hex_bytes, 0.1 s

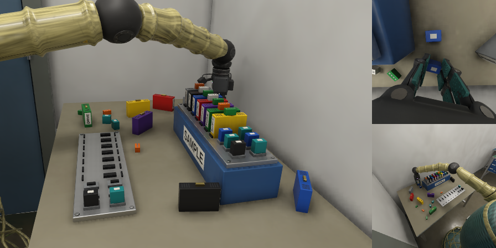R 139 394 1136, 0 100 0, 4 0 100, 29. Base. Camera 435, 2 37 93, 100 -5 0

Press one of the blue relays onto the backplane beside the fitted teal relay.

7FC80279D800800800FFC800800800
